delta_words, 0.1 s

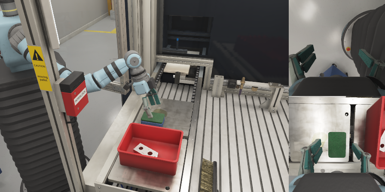R 28 571 801, 33 94 -9, -26 0 -97, 88. L -718 1007 1342, 5 99 11, 47 8 -88, 120. Camera 1595, -1 53 84, 100 1 0

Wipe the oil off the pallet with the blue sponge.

R left 1 down 17 near 1 tipaway 0 L right 0
